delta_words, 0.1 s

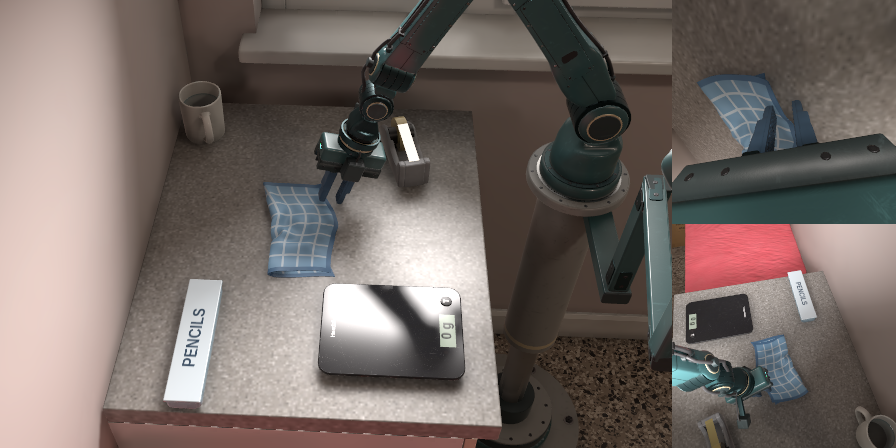R -10 1029 998, -33 94 -4, 94 33 12, 22. Camera 1909, 0 74 67, 100 0 0

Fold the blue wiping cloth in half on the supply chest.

R right 7 up 13 away 1 tipaway 1 tipright 7
